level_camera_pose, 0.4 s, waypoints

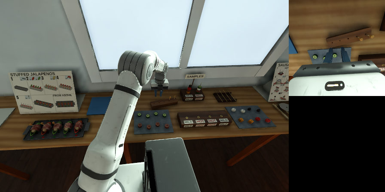R 99 631 647, 0 100 0, 100 0 7, 26. Base. Head -96 45. Camera 1573, 0 71 71, 100 0 0
R525658412500600500600500507026 B500500500 E500500

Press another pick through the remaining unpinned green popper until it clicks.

R547660418500600500600500507026
